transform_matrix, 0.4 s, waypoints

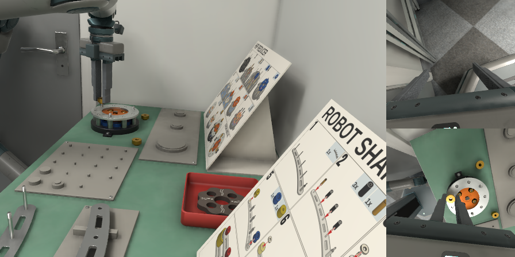R 432 128 926, 0 0 -100, 88 -48 -1, 25. L 287 192 298, 44 -10 -89, -20 -98 1, 128. Camera 728 -851 1218, -2 94 -35, 100 5 8
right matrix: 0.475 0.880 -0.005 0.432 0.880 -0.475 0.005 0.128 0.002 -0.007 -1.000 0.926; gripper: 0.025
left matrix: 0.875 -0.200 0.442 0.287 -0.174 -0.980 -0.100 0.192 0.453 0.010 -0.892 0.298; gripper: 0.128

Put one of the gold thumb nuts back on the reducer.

right matrix: 0.479 0.878 0.000 0.432 0.878 -0.479 0.005 0.128 0.004 -0.003 -1.000 0.921; gripper: 0.000
left matrix: 0.874 -0.200 0.443 0.287 -0.174 -0.980 -0.099 0.191 0.453 0.009 -0.891 0.298
